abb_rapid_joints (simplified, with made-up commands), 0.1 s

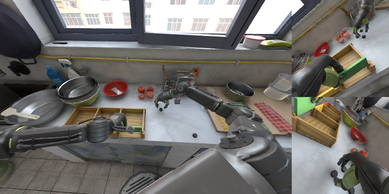R joints 24 61 -30 93 85 -58 -37, 469 -336 48, 0 1 -100, 68 73 0, 39, tips 15 20 124, 24 74 125, 6 74 125, -10 40 66, -22 39 60. L joints 84 24 -104 124 36 -68 86, 384 -34 118, 1 -8 -100, -88 48 -5, 3, tips 16 -36 125, 23 -54 125, 7 -54 125, -10 -43 56, -22 -42 51. Torso joints 422. Base. Head -25 45. Camera 96 -36 614, 64 -30 -71, -42 -91 0
T_ROB_R: MoveAbsJ [24.0,60.9,-29.9,93.3,84.8,-57.5,-36.6], v10, fine, tool0;
T_ROB_R: g_MoveTo 39.5;
T_ROB_R: Set_thumb [14.7,19.8,124.0];
T_ROB_R: Set_index [24.1,74.2,125.3];
T_ROB_R: Set_middle [6.4,74.4,124.8];
T_ROB_R: Set_ring [-9.7,40.4,66.0];
T_ROB_R: Set_little [-21.5,39.0,60.1];
T_ROB_L: MoveAbsJ [84.0,24.0,-104.0,123.8,36.1,-68.4,86.0], v10, fine, tool0;
T_ROB_L: g_MoveTo 3.1;
T_ROB_L: Set_thumb [16.4,-36.0,124.6];
T_ROB_L: Set_index [22.8,-54.4,125.3];
T_ROB_L: Set_middle [7.2,-53.8,125.2];
T_ROB_L: Set_ring [-10.1,-43.3,55.8];
T_ROB_L: Set_little [-21.9,-41.6,51.1];
Set_torso [422.2];
Set_base [0.0,0.0,0.0];
Set_head [-24.9,45.0];

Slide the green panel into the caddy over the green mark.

T_ROB_R: MoveAbsJ [24.0,60.9,-29.9,93.3,84.9,-57.5,-36.7], v10, fine, tool0;
T_ROB_R: g_MoveTo 39.2;
T_ROB_R: Set_thumb [14.4,19.8,124.1];
T_ROB_R: Set_index [24.2,74.4,125.3];
T_ROB_R: Set_middle [6.3,74.6,124.8];
T_ROB_R: Set_ring [-9.8,40.4,65.3];
T_ROB_R: Set_little [-21.4,39.0,60.2];
T_ROB_L: MoveAbsJ [83.6,23.9,-104.0,123.3,36.4,-67.8,85.8], v30, fine, tool0;
T_ROB_L: g_MoveTo 0.0;
T_ROB_L: Set_thumb [20.0,-64.4,112.5];
T_ROB_L: Set_index [19.7,-39.2,118.7];
T_ROB_L: Set_middle [5.2,-41.7,119.2];
T_ROB_L: Set_ring [-10.3,-43.6,55.5];
T_ROB_L: Set_little [-21.2,-40.7,52.0];
Set_base [-0.1,-0.1,0.0];
